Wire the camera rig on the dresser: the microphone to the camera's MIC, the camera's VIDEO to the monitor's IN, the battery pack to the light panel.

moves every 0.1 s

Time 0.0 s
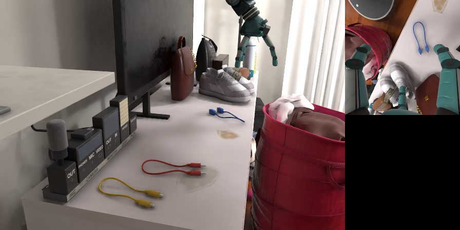C519 R573548539500600500404500530148t500416653i573542653m427542653e605468505

Rt500501500i499499500m501499500
Rt500502500i495497501m505497501
Rt500521506i485491505m515491505
Rt500522506i485491504m515491504
Rt500522505i485491503m515491503
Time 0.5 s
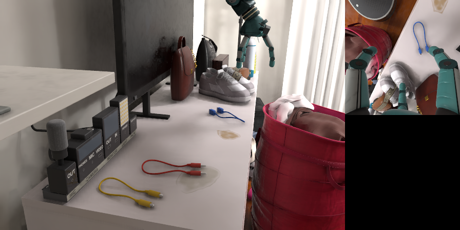C519 R573548539500600500404500530123t500432657i561535656m439535656e605468505

Rt500525501i485491502m515491502
Rt500529498i485491501m515491501
Rt500529496i485491500m515491500
Rt500528492i485491499m515491499
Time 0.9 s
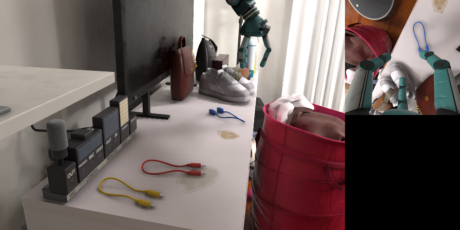C519 R573548539500600500404500530074t500465657i543525658m457525658e605468505

Rt500526490i485491498m515491498
Rt500525487i485491497m515491497
Rt500523485i485492496m515492496
Rt500521483i487493496m513493496
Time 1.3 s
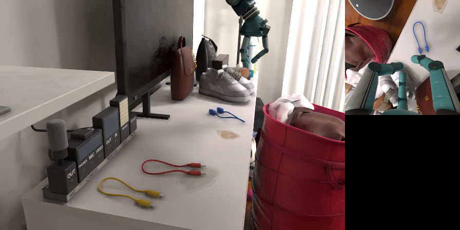C519 R573548539500600500404500530024t500497642i525515655m475515655e605468505

Rt500517485i492495498m508495498
R499502503501501502500t500514487
R498505508503502505500t500512489
R498510513507503509500t500512485
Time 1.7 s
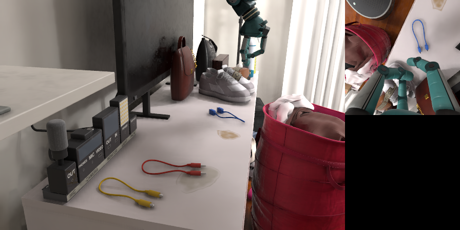C519 R573548541497600502405496531022t500518625i518510653m482510653e606470505

R500513516510505512500t500511486
R505512514511505514500t500506490
R510509509512505515500t500503494
R516505502512505515500t500500496
